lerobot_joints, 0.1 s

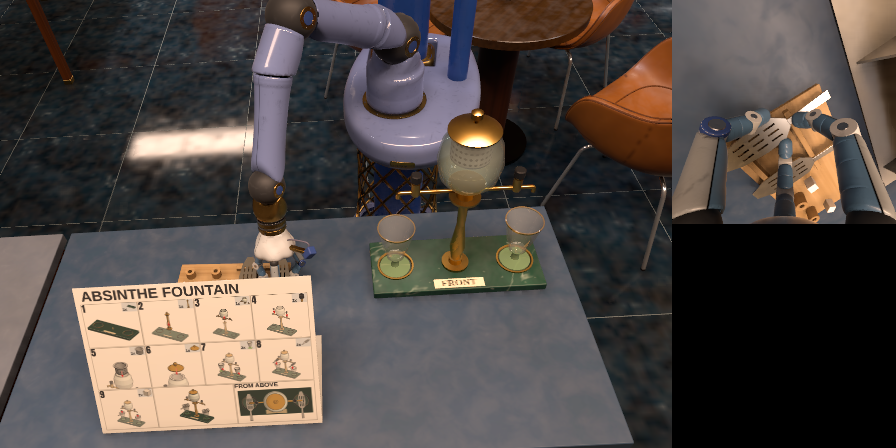R joints 38 53 14 102 -3 14 21, 539 -202 29, 27 5 -96, 63 -76 14, 33, tips 0 -27 147, 16 9 144, -23 16 147. Torso joints 589. Base. Camera 1267 106 1065, -66 -15 -74, -17 98 -5
{"j1.pos": 38.4, "j2.pos": 53.4, "j3.pos": 14.0, "j4.pos": 101.5, "j5.pos": -3.1, "j6.pos": 13.9, "j7.pos": 21.0, "grip.pos": 23, "thumb_x.pos": 0.0, "thumb_y.pos": -26.6, "thumb_z.pos": 146.6, "index_x.pos": 16.2, "index_y.pos": 9.4, "index_z.pos": 144.1, "middle_x.pos": -23.1, "middle_y.pos": 15.5, "middle_z.pos": 146.5, "t1.pos": 588.8, "forward.pos": 0.0, "left.pos": 0.0, "turn_left.pos": 0.0}

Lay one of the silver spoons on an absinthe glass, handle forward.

{"j1.pos": 38.6, "j2.pos": 53.1, "j3.pos": 14.1, "j4.pos": 101.5, "j5.pos": -3.1, "j6.pos": 14.2, "j7.pos": 21.0, "grip.pos": 13, "thumb_x.pos": 0.0, "thumb_y.pos": -20.3, "thumb_z.pos": 144.2, "index_x.pos": 15.6, "index_y.pos": 8.9, "index_z.pos": 144.1, "middle_x.pos": -16.9, "middle_y.pos": 6.8, "middle_z.pos": 143.5, "t1.pos": 588.8, "forward.pos": 0.0, "left.pos": 0.0, "turn_left.pos": 0.0}
